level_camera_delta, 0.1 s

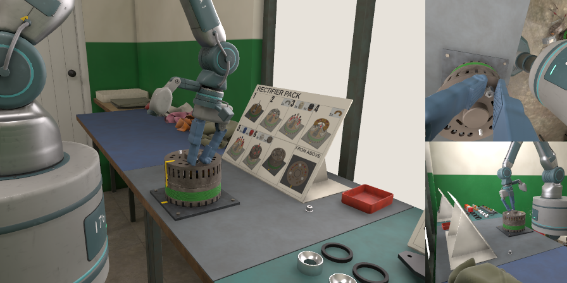R -45 267 779, -23 97 -11, -89 -26 -38, 17. Camera 399, 0 27 96, 100 0 0

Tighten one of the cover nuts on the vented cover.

R502500499500481500500
